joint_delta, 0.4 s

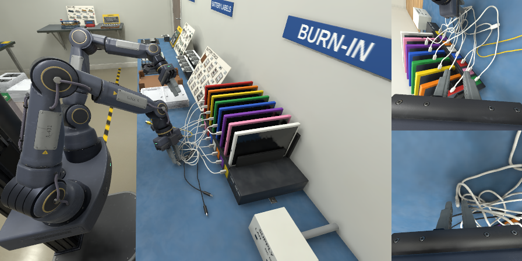R joints -59 48 -39 96 -20 52 94, 484 -76 30, 24 -38 -89, 82 57 -2, 16. L joints 46 23 50 87 11 55 16, 539 189 199, 36 -70 -61, -28 55 -79, 24. Torso joints 400. Base. Camera 432 -585 607, 20 74 -64, 97 -24 1

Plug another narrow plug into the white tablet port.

R538515516464522535475498
